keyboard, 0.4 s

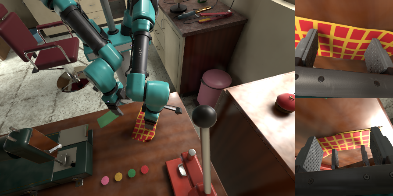R -168 520 385, 25 97 -7, 30 -1 96, 79. L -41 575 340, -18 98 5, -29 0 -96, 78. Camera 599, -8 78 62, 99 11 0

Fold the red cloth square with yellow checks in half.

L> d7 f4 s4 l1
